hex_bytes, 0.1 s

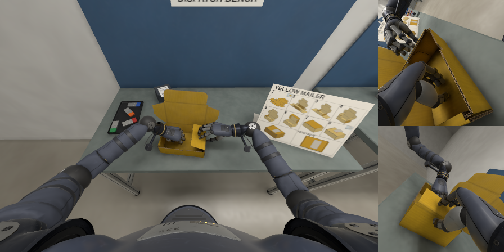R 89 558 360, -58 81 8, -81 -58 10, 40, tips 16 29 125, 20 79 129, 4 88 125, -13 92 122, -28 94 108. L -72 627 384, 5 96 26, -99 1 13, 22, tips 15 -28 124, 21 -66 125, 4 -65 125, -13 -66 122, -27 -68 109. Base. Head 0 52. Camera 646, 0 78 62, 100 0 0

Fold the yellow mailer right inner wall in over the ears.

80181D82B8A87D37FD57E8017E17F67FF83180080081680180081980280E7F280A800800800800800800B21800800800800800800800800800800800800800800800800800800800800
